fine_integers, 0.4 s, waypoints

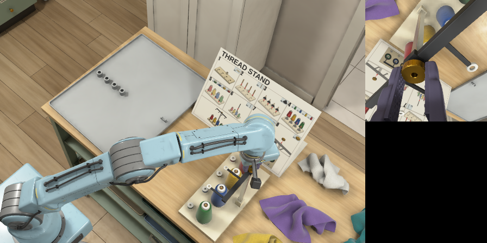R 562 -415 300, -1 -1 -100, -82 57 0, 24. Base. Camera -21 -639 1464, 42 34 -84, 66 -75 2
56181,-41490,29960,14567,-27722,33,2434,0,0,0

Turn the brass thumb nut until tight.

56936,-41064,29852,2359,-31218,-146,31,-3,2,-2
